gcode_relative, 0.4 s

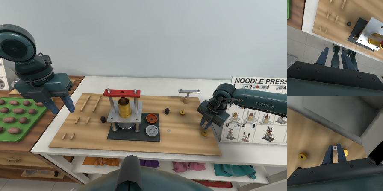R 411 -334 37, 0 0 -100, -85 -53 0, 15. L 389 232 242, 1 -1 -100, 3 -100 1, 42. Base. Camera 112 -7 538, 73 -7 -68, -9 -100 0

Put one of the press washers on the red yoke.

T1 G91 G1 X0.3 Y0.1 Z8.3 A0.0 B0.0 C0.0 S12.0
